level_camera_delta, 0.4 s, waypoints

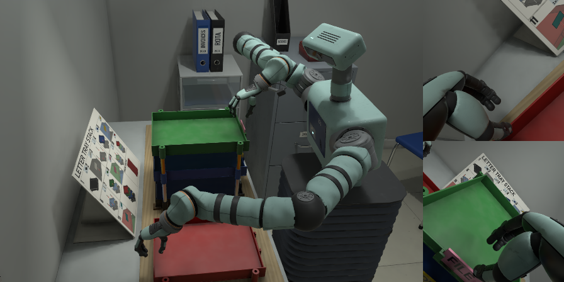R 117 583 1116, -13 99 0, -98 -13 -14, 34, tips 13 16 104, 18 62 105, 3 62 105. L -143 795 694, 0 100 0, 99 0 13, 29, tips 12 -18 104, 18 -60 105, 4 -60 105. Base. Camera 888, 1 53 85, 100 -3 0

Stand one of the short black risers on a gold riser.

R388494589501480492499t500499500i500501500m500500500 L499500501500500500501t500500500i500499500m500500500 B500500500
